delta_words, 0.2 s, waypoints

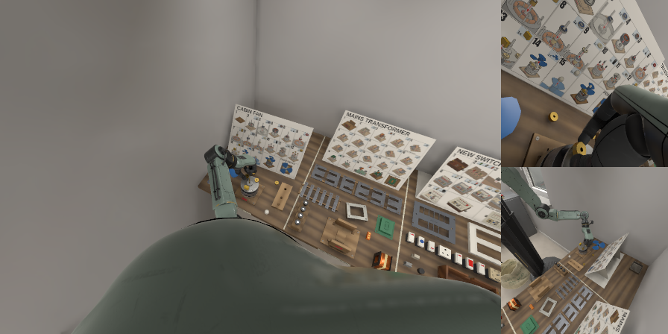R -16 893 525, 18 96 -22, 75 0 66, 6, tips 20 38 148, 21 73 150, 8 52 82, -13 48 72. Base. Head -17 57. Camera 1001, 0 84 54, 100 0 0

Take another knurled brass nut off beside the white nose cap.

R right 1 down 1 tipaway 1 ccw 16 close 6t500513496i502489496m500500497r500501497 B500500500
